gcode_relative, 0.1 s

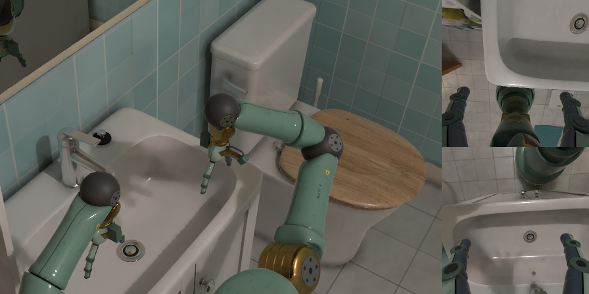R 294 -261 1009, 0 0 -100, 0 100 0, 83, tips 0 -50 96, 0 49 97. L 357 19 992, 0 0 -100, 0 -100 0, 83, tips 0 50 96, 0 -49 97. Camera -194 628 2021, 35 -65 -68, -85 -53 7

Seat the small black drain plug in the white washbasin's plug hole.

T1 G91 G1 X10.0 Y-2.5 Z-3.3 A-0.4 B-1.4 C-0.5 S77.8
T1 M100 (thumb) 0.0 7.0 0.0
T1 M100 (index) 0.0 -10.0 0.0
